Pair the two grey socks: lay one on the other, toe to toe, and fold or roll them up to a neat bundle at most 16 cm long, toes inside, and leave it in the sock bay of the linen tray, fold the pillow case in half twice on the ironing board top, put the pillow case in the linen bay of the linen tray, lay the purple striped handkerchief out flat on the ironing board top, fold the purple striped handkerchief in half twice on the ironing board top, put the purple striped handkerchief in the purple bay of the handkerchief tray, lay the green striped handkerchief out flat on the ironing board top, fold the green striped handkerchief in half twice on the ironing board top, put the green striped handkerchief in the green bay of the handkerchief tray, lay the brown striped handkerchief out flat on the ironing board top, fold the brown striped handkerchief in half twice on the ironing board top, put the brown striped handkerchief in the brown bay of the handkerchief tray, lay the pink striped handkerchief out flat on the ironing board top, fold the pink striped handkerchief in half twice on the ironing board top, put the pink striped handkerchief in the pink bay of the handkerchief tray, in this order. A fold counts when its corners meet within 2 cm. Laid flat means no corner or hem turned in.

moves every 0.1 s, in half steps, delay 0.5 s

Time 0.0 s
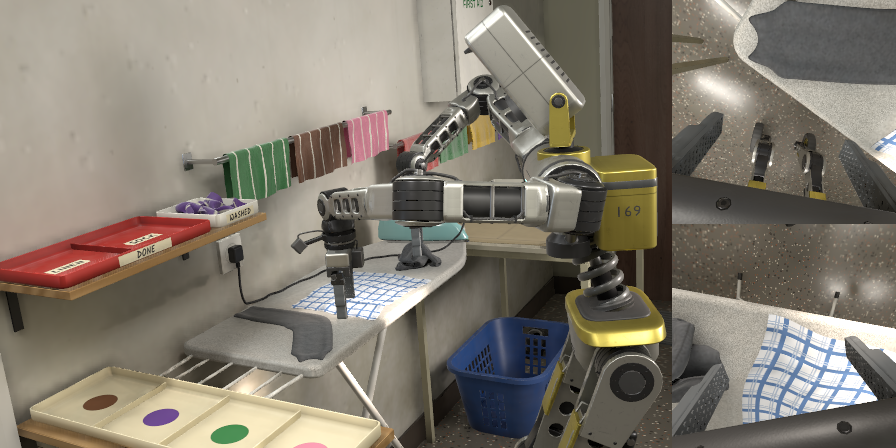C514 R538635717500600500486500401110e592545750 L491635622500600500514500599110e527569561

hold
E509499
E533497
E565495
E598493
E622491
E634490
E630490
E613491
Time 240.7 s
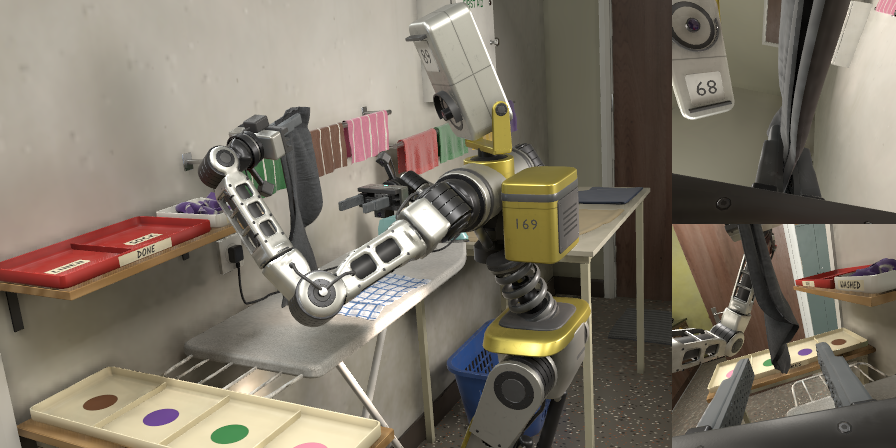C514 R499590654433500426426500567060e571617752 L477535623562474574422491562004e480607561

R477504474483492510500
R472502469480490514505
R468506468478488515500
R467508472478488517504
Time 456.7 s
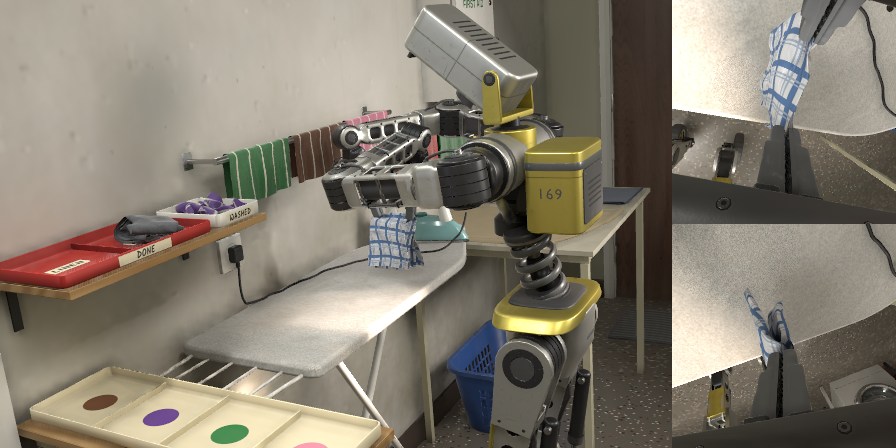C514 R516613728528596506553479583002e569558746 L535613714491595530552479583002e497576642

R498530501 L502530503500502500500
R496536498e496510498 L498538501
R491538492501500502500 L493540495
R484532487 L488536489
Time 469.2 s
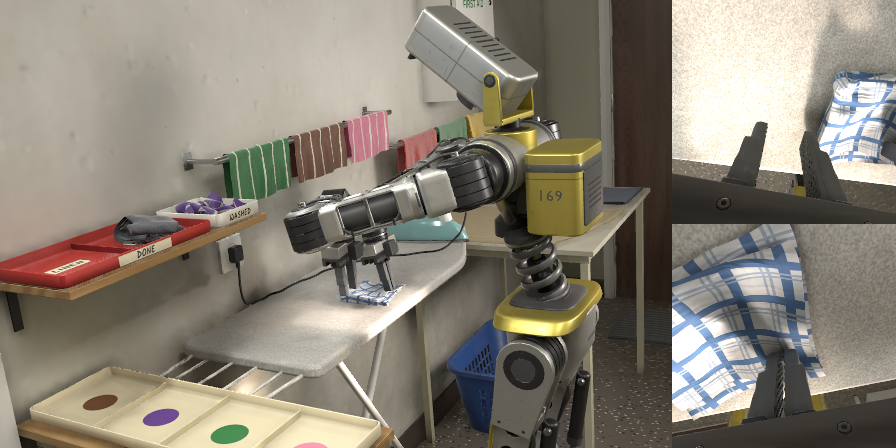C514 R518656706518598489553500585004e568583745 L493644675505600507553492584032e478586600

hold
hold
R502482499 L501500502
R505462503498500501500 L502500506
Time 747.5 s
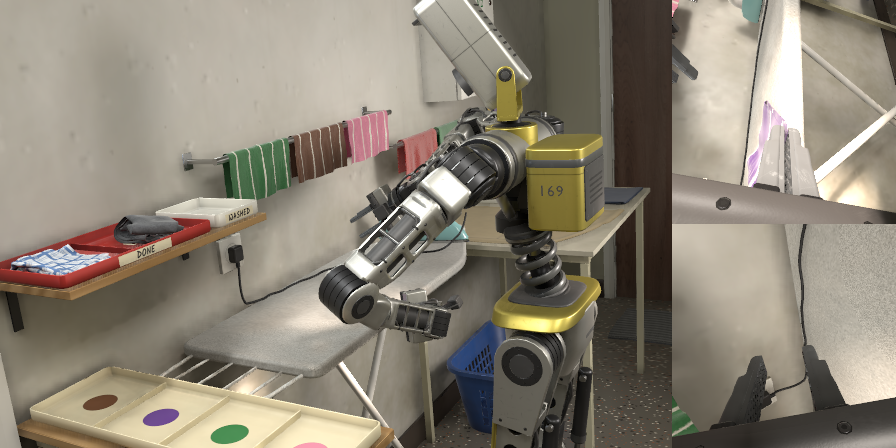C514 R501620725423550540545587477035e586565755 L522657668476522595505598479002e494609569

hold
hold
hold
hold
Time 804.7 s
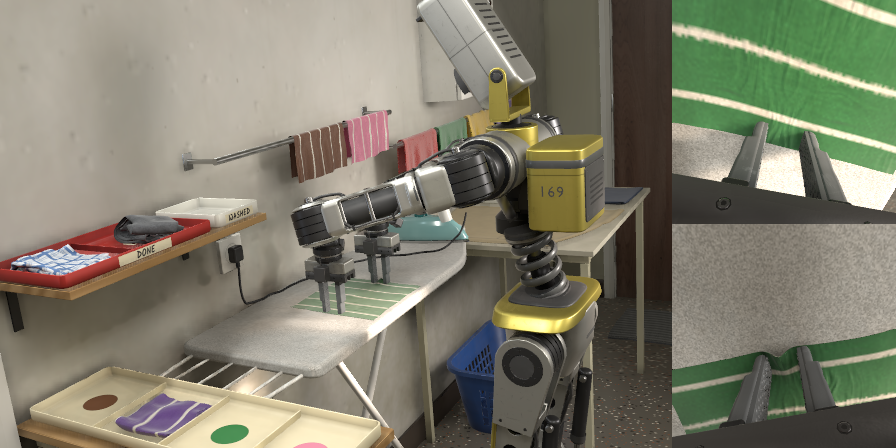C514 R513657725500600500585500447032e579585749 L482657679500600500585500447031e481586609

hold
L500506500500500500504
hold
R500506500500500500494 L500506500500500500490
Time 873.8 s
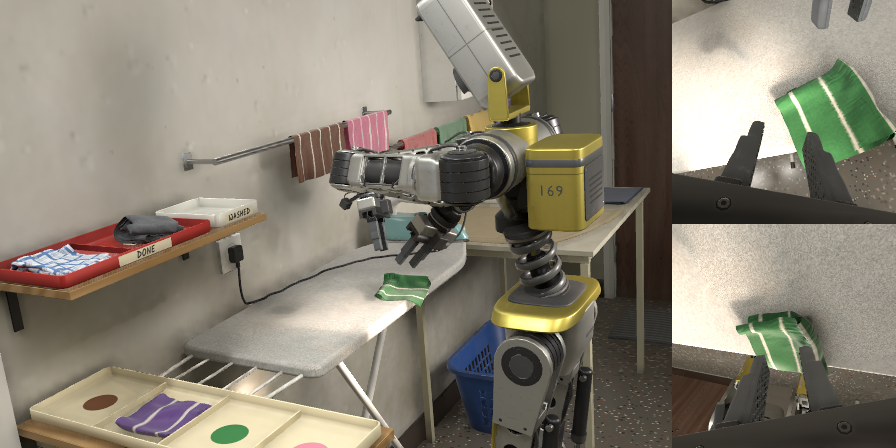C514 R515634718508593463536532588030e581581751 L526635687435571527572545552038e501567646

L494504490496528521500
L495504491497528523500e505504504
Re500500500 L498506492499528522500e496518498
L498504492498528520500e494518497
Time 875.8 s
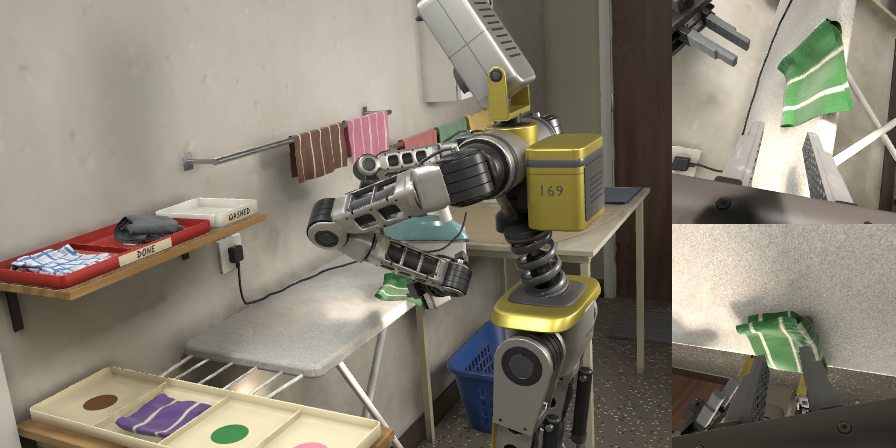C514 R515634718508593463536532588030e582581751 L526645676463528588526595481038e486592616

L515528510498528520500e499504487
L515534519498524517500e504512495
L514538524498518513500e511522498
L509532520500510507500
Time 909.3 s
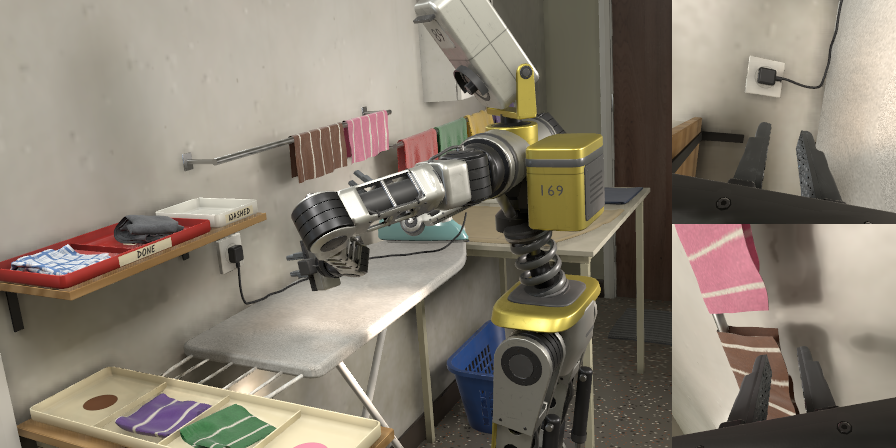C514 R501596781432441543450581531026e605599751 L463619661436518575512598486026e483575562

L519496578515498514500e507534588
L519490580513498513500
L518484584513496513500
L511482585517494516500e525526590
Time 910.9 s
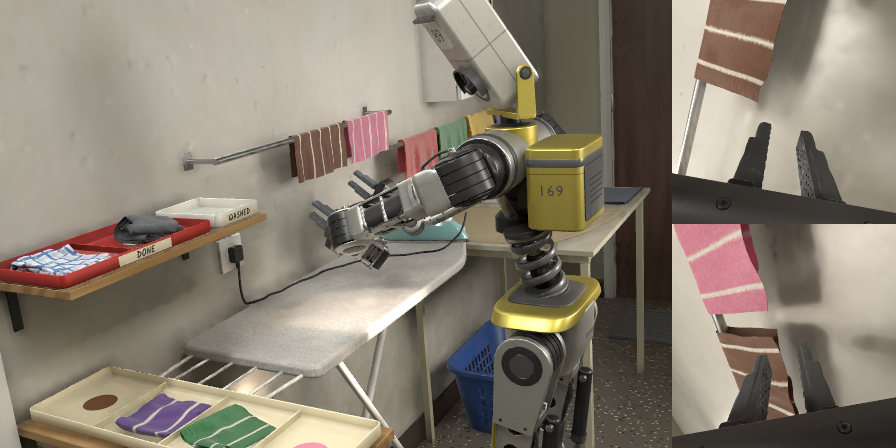C514 R501596781432441543450581531026e605599751 L473601732436448557462586535026e502597638

hold
hold
hold
E487500
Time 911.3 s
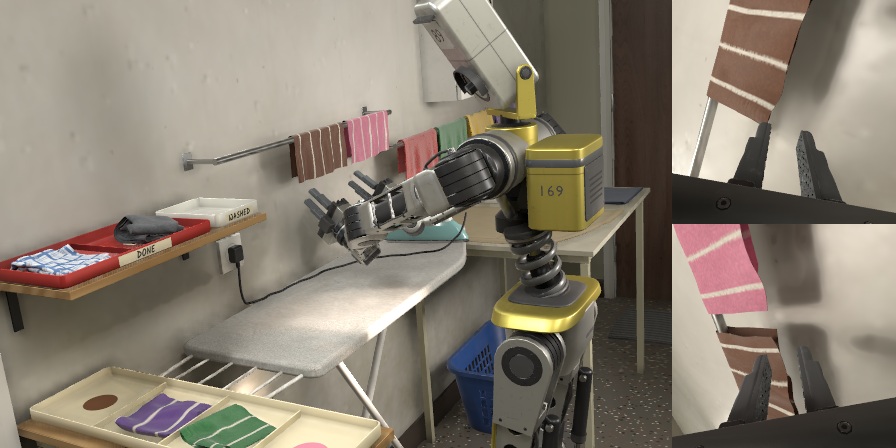C514 R501596781432441543450581531026e605599751 L472597736440441555457581540026e505596642

E460499
E425497
E395496
E379495
E379495
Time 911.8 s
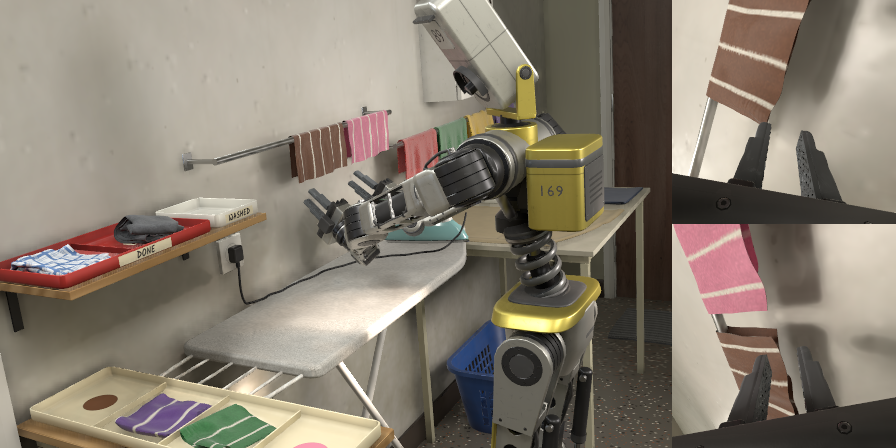C514 R501596781432441543450581531026e605599751 L472597736440441555456581539026e505596642

E395496
E426497
hold
hold
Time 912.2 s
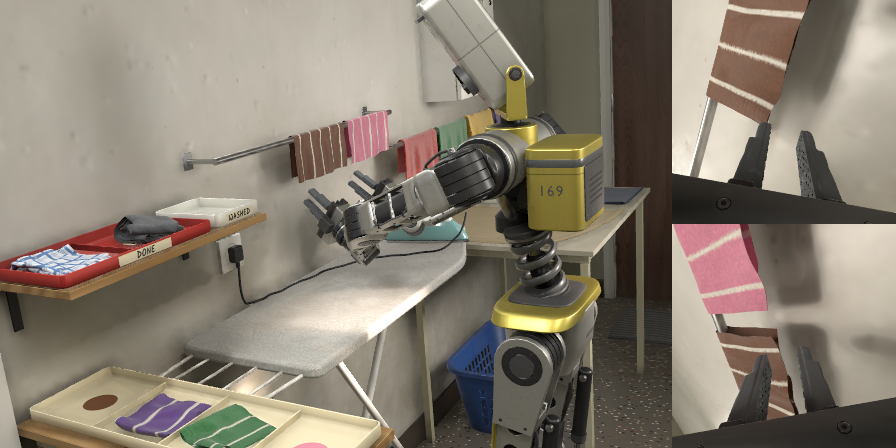C514 R501596781432441543450581531026e605599751 L471597736440441555456581539026e505596642

hold
hold
hold
hold
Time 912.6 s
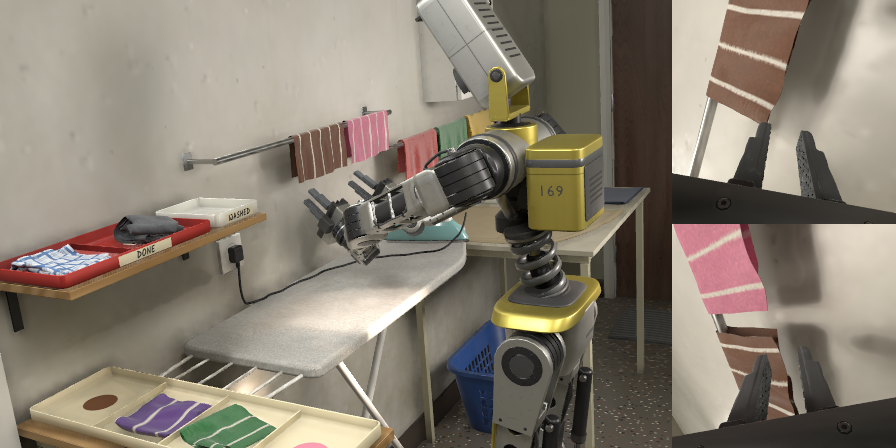C514 R501596781432441543450581531026e605599751 L471597736440441555456581539026e505596642

hold
R495496503500500500504 L498494504500500500504
R487490506500500500503 L494488509500500500503
R482484509 L492482513
R483482511 L490476511
R486478511 L489472509
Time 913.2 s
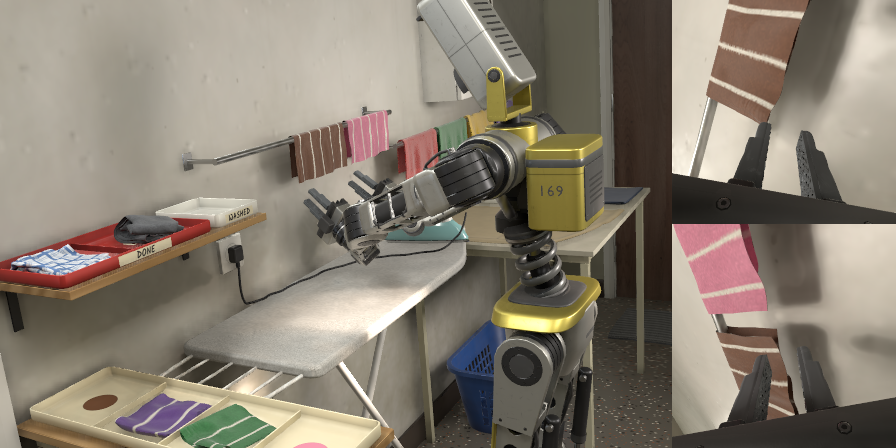C514 R501596781432441543450581531026e605599751 L471597736440441555456581539026e505596642

R488476510 L490470507
R488474508500502500504 L493470504
R491474504 L495470503500500500504
R496478500500500500497 L498478501
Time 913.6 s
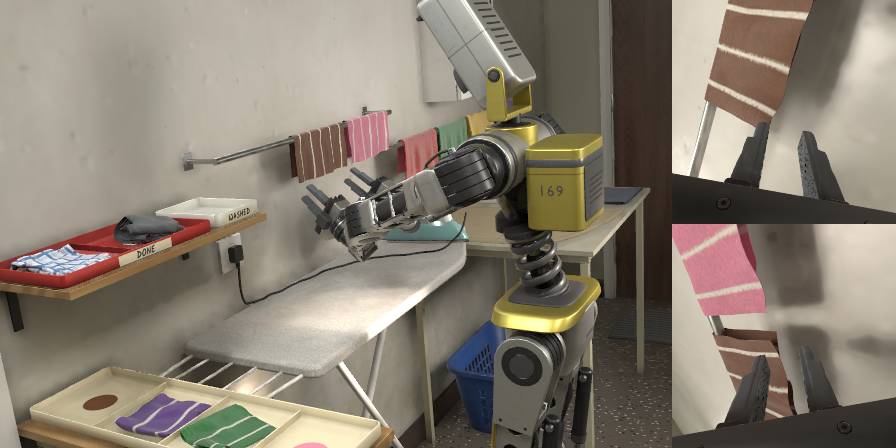C514 R498593782432441543450581531029e602598751 L470593739441441555456581539029e506595643

R500484500 L500484500
L500492500500500500497
hold
hold
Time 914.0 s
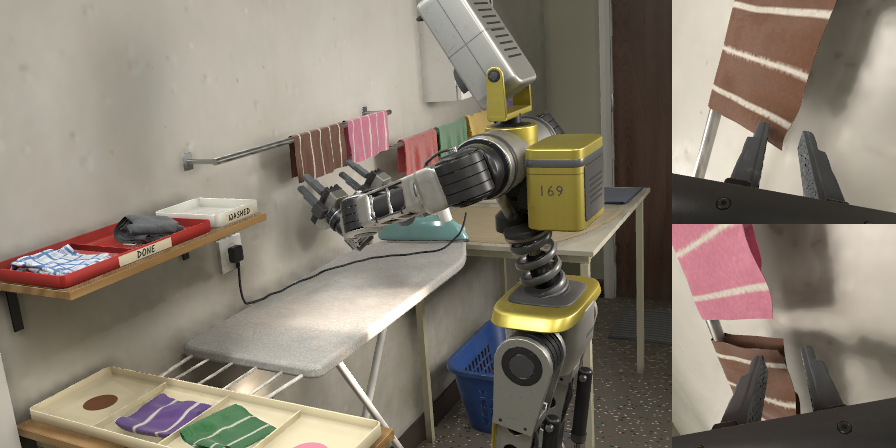C514 R495587784432441544450581531033e601597752 L468586740440441555456581539031e504591643

R501500502500500500490 L500502500500500500490
hold
R500500500
R500500500500500500490 L500500500500500500490
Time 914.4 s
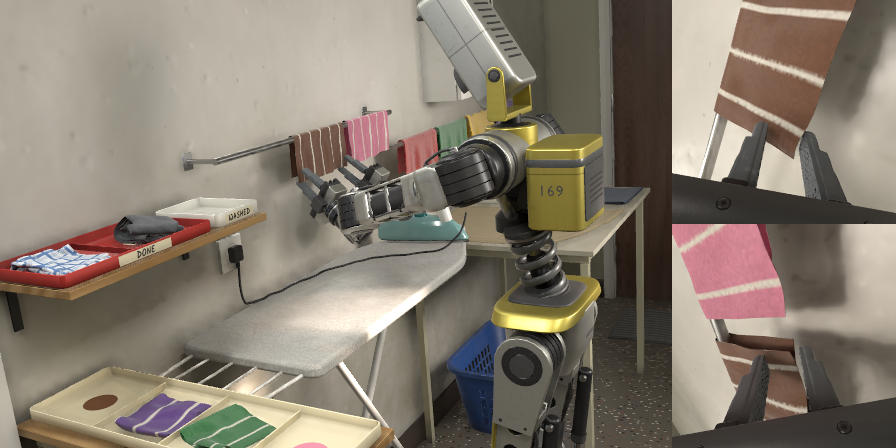C514 R495585784432441544450581531030e601596752 L468584740440441555456581539030e503590643

hold
R500500500500500500490 L500500500500500500495
L500500500500500500495
hold
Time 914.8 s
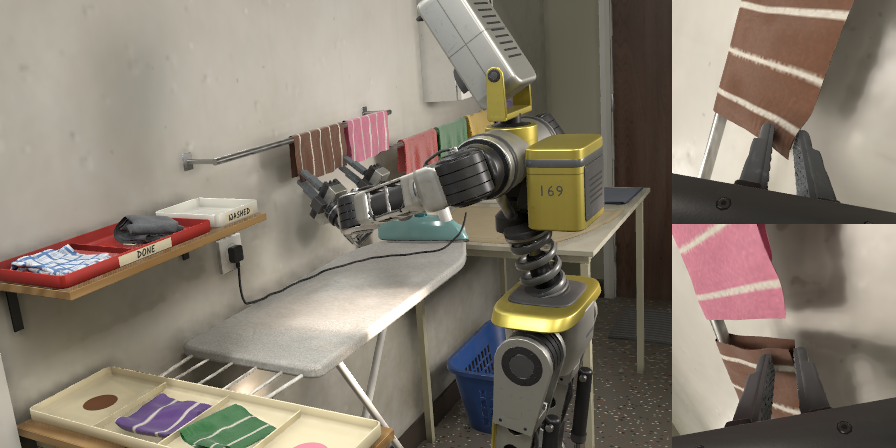C514 R495585784432441544450581531020e601596752 L468584740440441555456581539020e503590643

hold
hold
hold
hold
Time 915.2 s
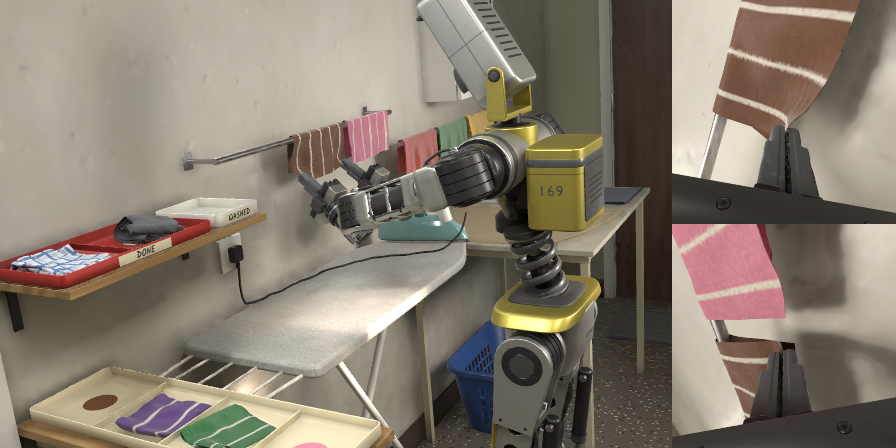C514 R495585784432441544450581531002e601596752 L468584740440441555456581539002e503590643

hold
hold
hold
hold
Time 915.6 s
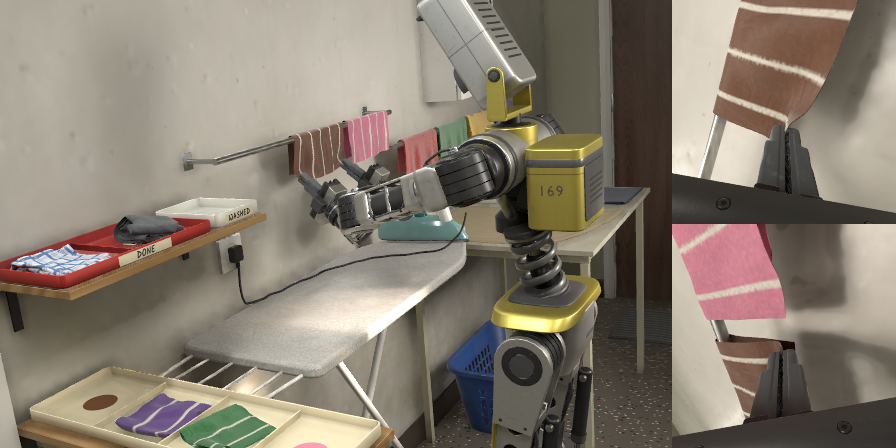C514 R495585784432441544450581531002e601596752 L468584740440441555456581539002e503590643

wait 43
R513506491497500495500 L513506491496500493500
R527510483494500487500 L529514482491500489500
R540514474490500480500 L539514472487500484500e464492466
R549516469486500478500 L547516470481500479500
R549514469484500475500e569466508 L545516471479500478500
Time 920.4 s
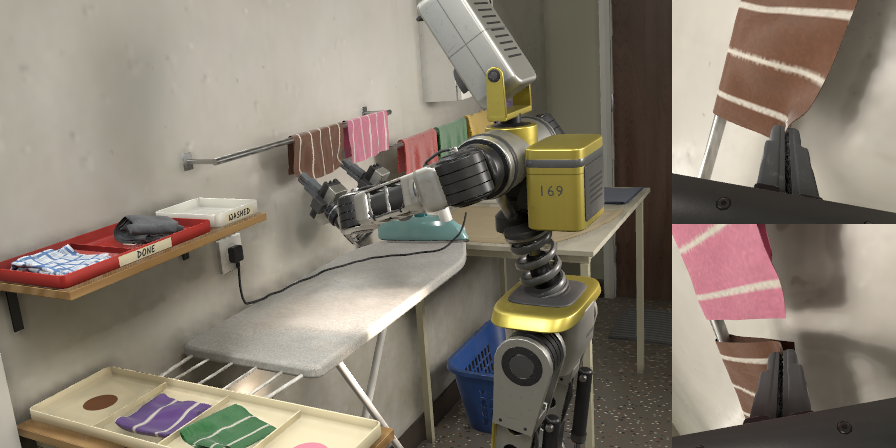C514 R495585784432441544450581531002e601596752 L468584740440441555456581539002e503590643

R544512469483500473500 L539514472480500477500
R542512473483500473500 L537512476479500475500
R537512476483500473500 L537510476478500476500
R534508478483500473500 L535508477479500478500
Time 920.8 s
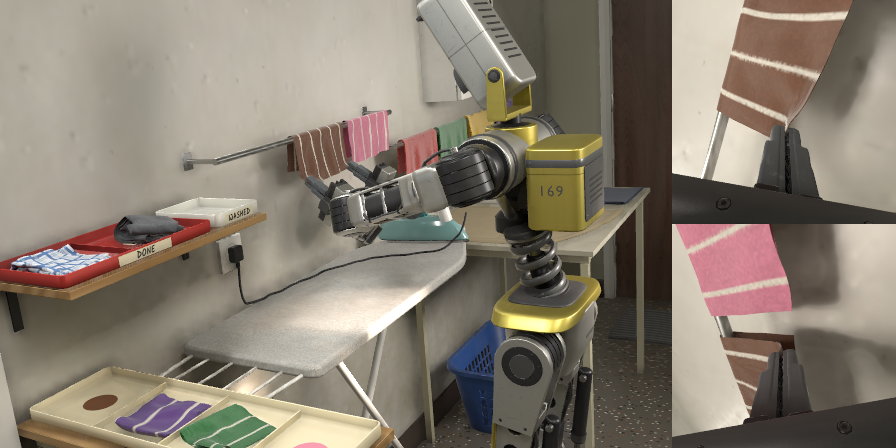C514 R502588780426452547460588526002e614593754 L475588735435452559465588532002e495589635

R533506477483500473500 L531510478480500477500
R531506478483500473500 L530510476479500475500e493490493
R532506479483500473500 L529508474478500476500
R533508477483500473500 L530506473478500476500
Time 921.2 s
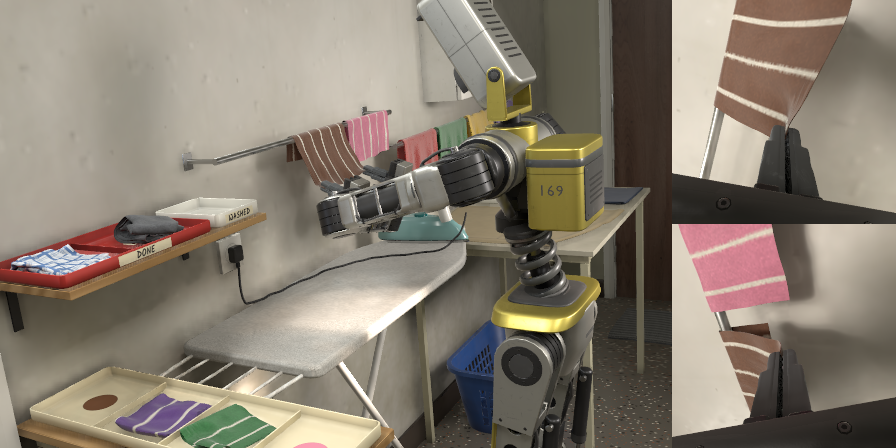C514 R512591773419475552479597514002e627585755 L484590729428475565482597517002e491588630

R534506476483500473500 L535506473478500476500
R534506476482500471500 L535504473478500476500
R531506475482500471500 L533504474479500475500
R527506475483500473500 L529504474479500475500
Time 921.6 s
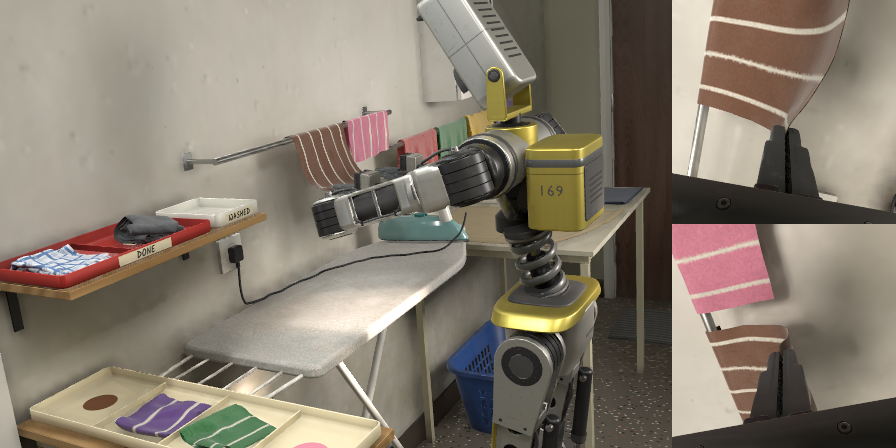C514 R520592768416499554499600501002e636577754 L491592724426500568500600501002e489587628

R524506475483500473500 L524502475478500476500
R518506476482500471500 L515502476479500478500
R506504477483500473500 L505502478480500477500
R483502473486500478500 L481502474484498482500
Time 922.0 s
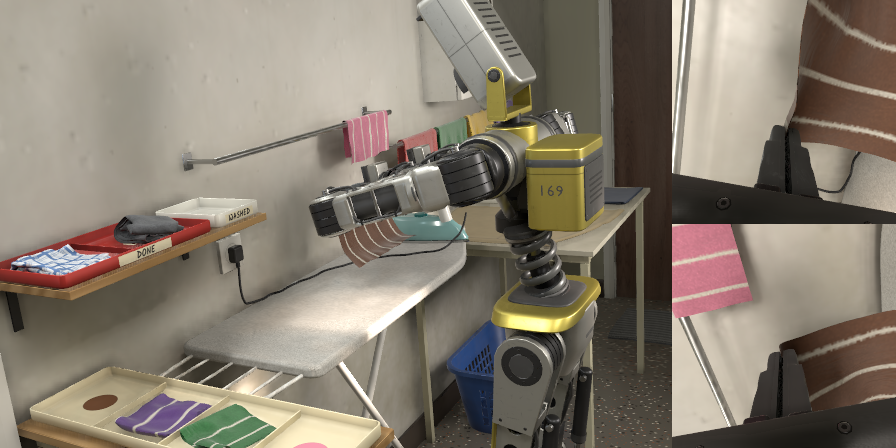C514 R527593763418524553520597487002e642571752 L499594717429525566518597483002e489586628

R459500469490500485500 L460500471488498489500e477490465
R443498470495500492500e414514525 L445500471494500494500
R436498475 L438498474
R431496482501500502500 L436498482
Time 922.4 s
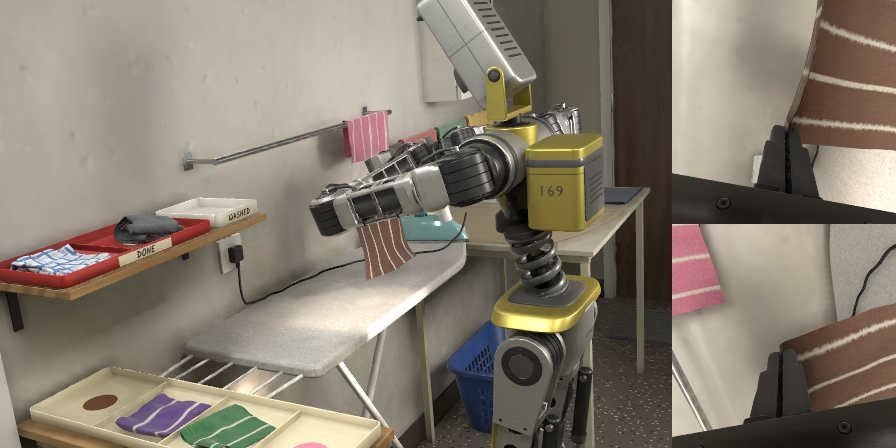C514 R532594757426547548539589475002e641570753 L503594712435547560535588468002e490586629

R431496490502500503500 L433500489503500501500
R432498494502500503500 L429500493504500502500
R431500497502500503500 L428498496502500503500
R430500498502500503500 L430498498502500503500
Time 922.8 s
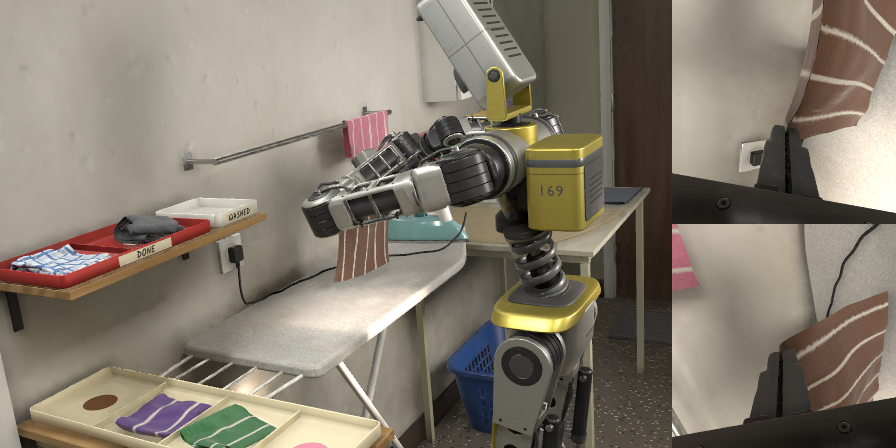C514 R522594751431557545548583470002e623573758 L494594706439557556542583462002e484584619

R430500498500500504500 L432498498502500503500
R432500501500500504500 L435502499504500502500
R435500506503500505500 L436504501505500504500
R437504512503500505500 L433506507503500505500
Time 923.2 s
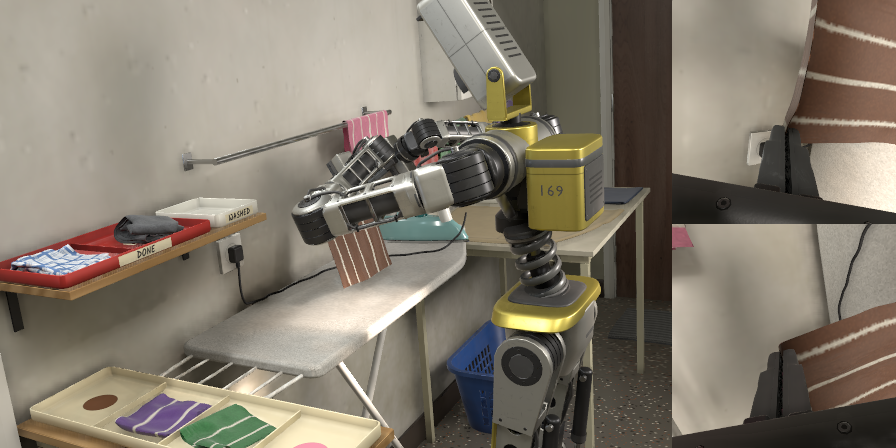C514 R507593749430555545546584471002e606576758 L479594703439555557541584463002e481584610

R440510517504500507500 L438508514503500505500
R456518517504500507500 L456514517505500504500
R475520514503500505500e491506497 L475516514505500504500
R491512508 L490510507
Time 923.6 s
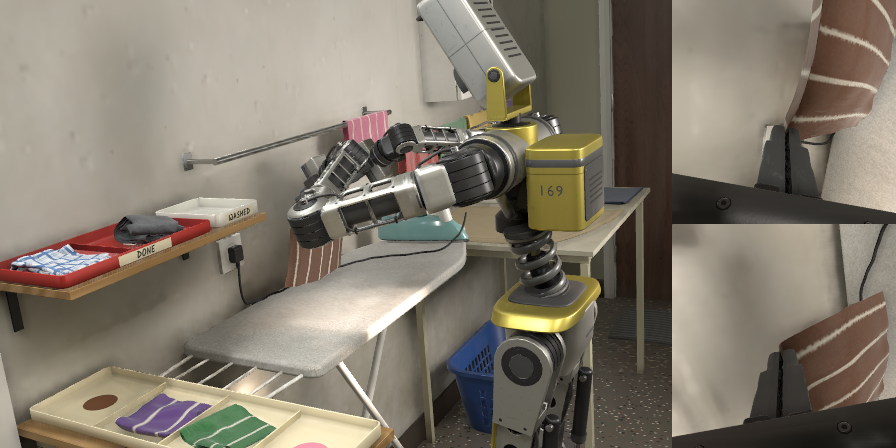C514 R492594749428552546544585472002e593578756 L464594703437552558539585465002e480585604

L497504502501500502500
L500500500
R500500500
hold
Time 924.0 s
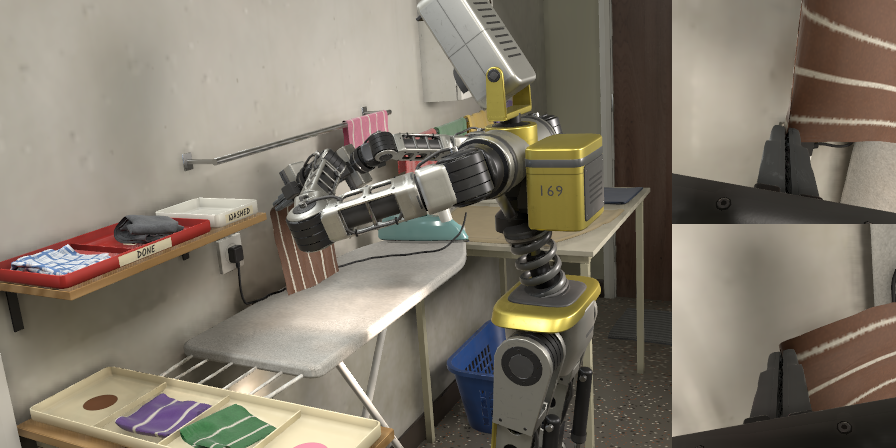C514 R480597752426548548540588475002e587581753 L452597706436549559536587467002e480586604

hold
hold
hold
hold
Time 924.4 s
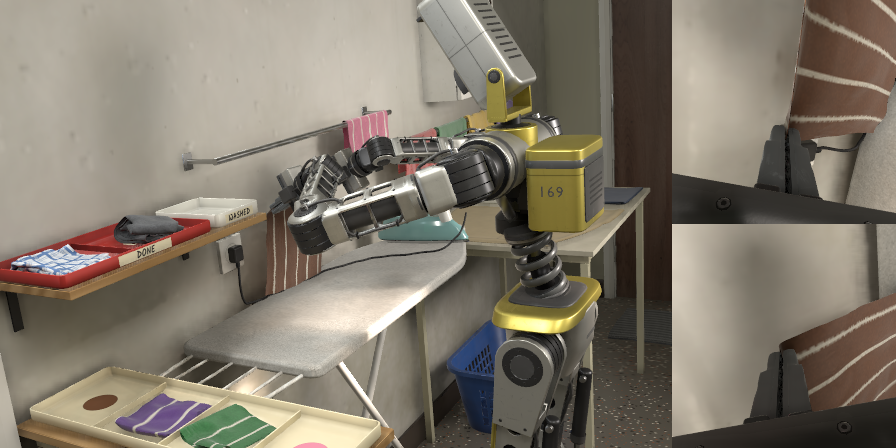C514 R479597753426547548540588475002e587580753 L451597707435547560535588468002e480587604

hold
hold
hold
hold
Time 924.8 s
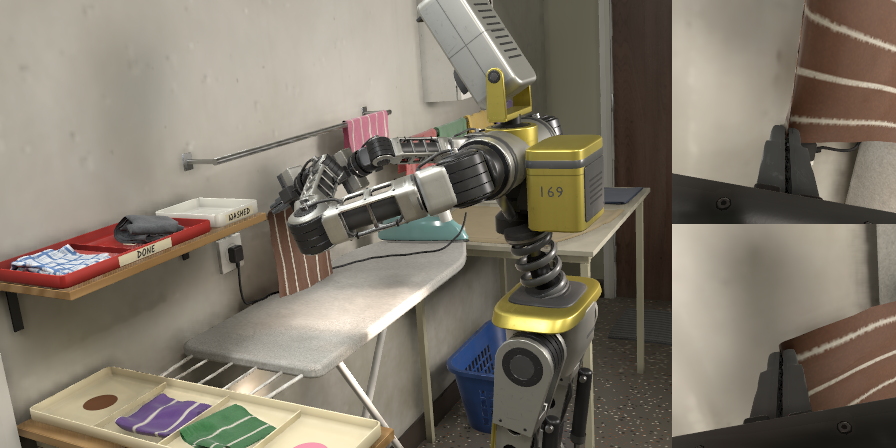C514 R479597753426547548540588475002e587580753 L451598707435547560535588468002e480587604

hold
hold
hold
hold
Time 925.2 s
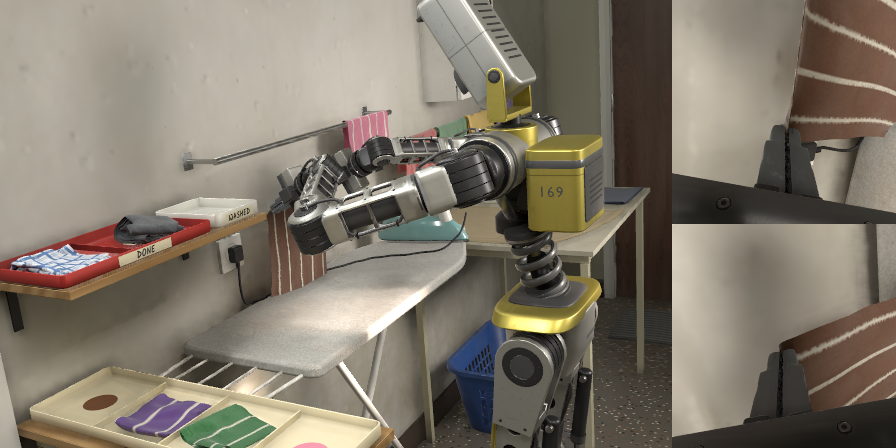C514 R479597753426547548540588475002e587580753 L451598707435547560535588468002e480587604

hold
hold
hold
hold
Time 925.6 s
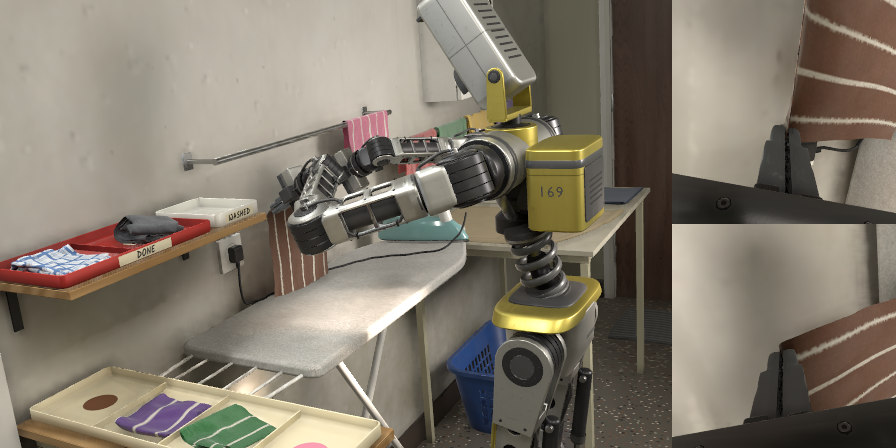C514 R479597753426547548540588475002e587580753 L451598707435547560535588468002e480587604

hold
hold
hold
hold
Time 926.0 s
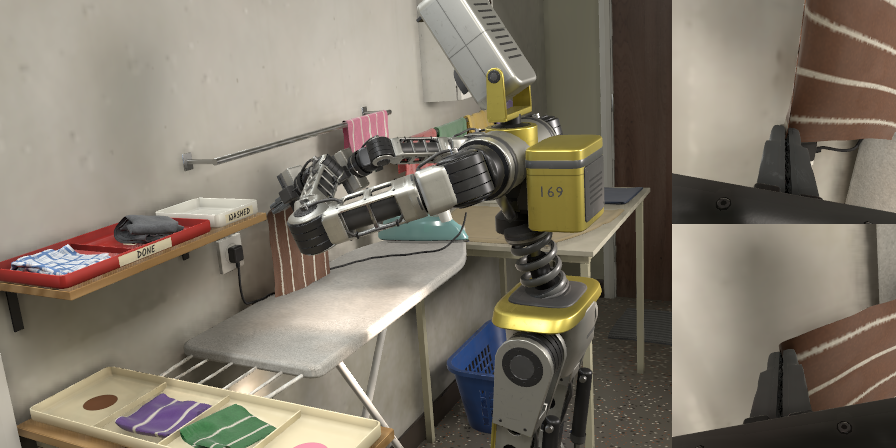C514 R479597753426547548540588475002e587580753 L451597707435547560535588468002e480587604

hold
hold
R512504492499500498500 L509504496499500498500
R522508483497500495500 L520508490495500496500
